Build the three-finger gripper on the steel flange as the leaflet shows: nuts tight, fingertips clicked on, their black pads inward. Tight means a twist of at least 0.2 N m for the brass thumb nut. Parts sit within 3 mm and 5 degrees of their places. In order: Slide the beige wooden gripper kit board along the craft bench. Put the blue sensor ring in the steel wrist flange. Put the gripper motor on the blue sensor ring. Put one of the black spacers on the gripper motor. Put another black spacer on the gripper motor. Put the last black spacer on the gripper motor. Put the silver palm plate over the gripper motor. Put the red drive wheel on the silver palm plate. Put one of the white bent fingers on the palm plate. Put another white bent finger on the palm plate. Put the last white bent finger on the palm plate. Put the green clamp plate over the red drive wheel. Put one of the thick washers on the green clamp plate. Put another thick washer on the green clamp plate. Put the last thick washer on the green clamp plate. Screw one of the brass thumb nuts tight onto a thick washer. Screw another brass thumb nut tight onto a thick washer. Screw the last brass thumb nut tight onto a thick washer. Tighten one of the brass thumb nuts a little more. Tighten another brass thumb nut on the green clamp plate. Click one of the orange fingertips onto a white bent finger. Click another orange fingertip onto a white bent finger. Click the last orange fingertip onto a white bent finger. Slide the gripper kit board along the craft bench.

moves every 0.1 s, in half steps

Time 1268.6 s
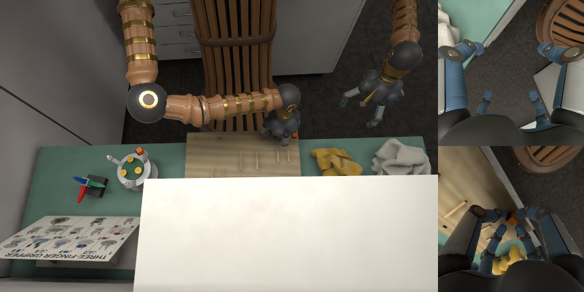C570 R531767359500600500598500520035t500473679i528500678m500528678r472500678e434661343 L613753380500600500400500502150t500585679i585500679m500416679r416500679e631688483

R500516502
R500508502
R498502502
hold
Rt500505500i496500500m500496500r504500500
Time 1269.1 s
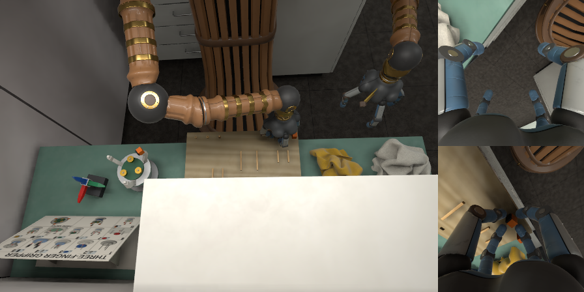C570 R531769359500600499598500520035t500473679i528500678m500528678r472500679e434662343 L613753380500600500400500502150t500585679i585500679m500416679r416500679e631688483

hold
Rt500505500i496500500m500496500r504500500
Rt500505500i496500500m500496500r505500500
Rt500505500i496500500m500496500
